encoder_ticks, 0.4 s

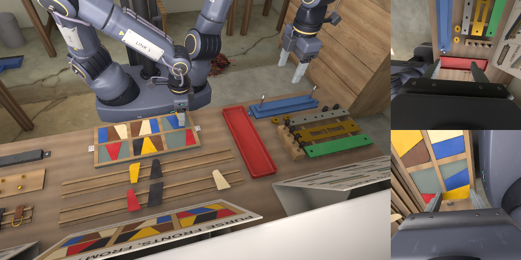R joints -35 40 24 115 -35 50 1, 268 69 43, 0 0 -100, -99 14 0, 68. L joints 17 -4 1 96 -19 82 -105, 339 391 232, 0 0 -100, 100 0 0, 75. Torso joints 379. Camera 847 -46 674, -61 18 -77, 26 97 2
1650,2504,2316,3356,1653,2622,2063,68,2245,2006,2057,3139,1828,2985,854,75,379

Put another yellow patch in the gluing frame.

1637,2545,2326,3346,1626,2612,2018,65,2245,2006,2056,3139,1828,2985,854,75,379
